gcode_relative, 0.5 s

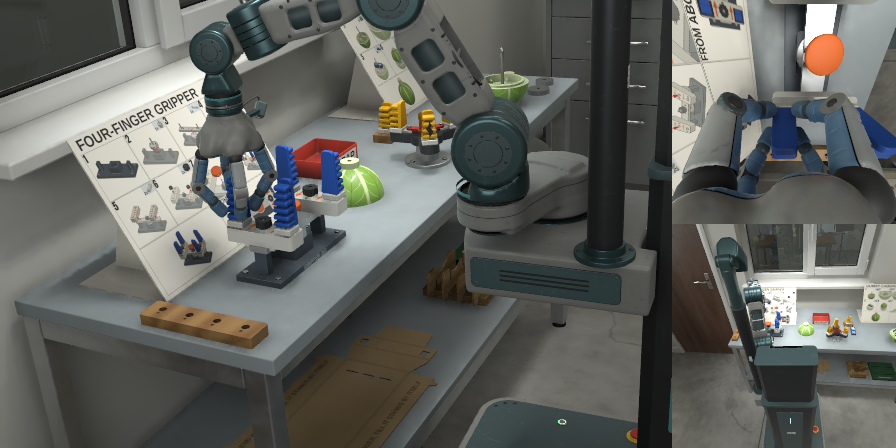R 516 255 126, 0 1 -100, -66 75 1, 33, tips 0 -26 156, 26 0 157, 0 26 157, -25 0 157. Base. Camera -302 1475 706, 43 -81 -40, -90 -43 -9

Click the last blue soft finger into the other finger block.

G91 G1 X-0.5 Y-0.2 Z-2.9 A0.0 B0.0 C0.0 S43.0
M100 (thumb) 0.0 -31.6 14.6
M100 (index) 46.8 0.0 27.9
M100 (middle) 0.0 45.8 28.9
M100 (ring) -45.8 0.0 28.6
